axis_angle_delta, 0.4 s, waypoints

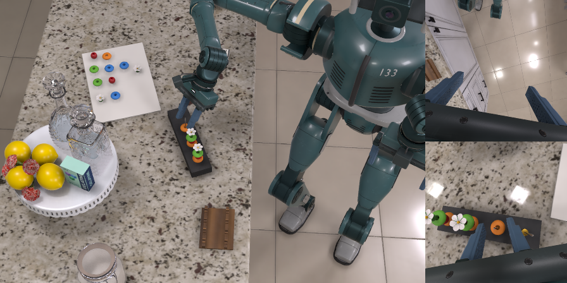R 414 -381 83, 48 -14 -87, -29 -96 0, 37. L 434 207 353, 0 0 -100, 0 100 0, 110. Base. Camera 1266 259 1526, -48 -31 -83, -55 84 0

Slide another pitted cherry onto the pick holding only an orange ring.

right position: -0.8 -6.1 4.1; rotation: 0.00 -0.03 -1.00 7.4; gripper: 3.2
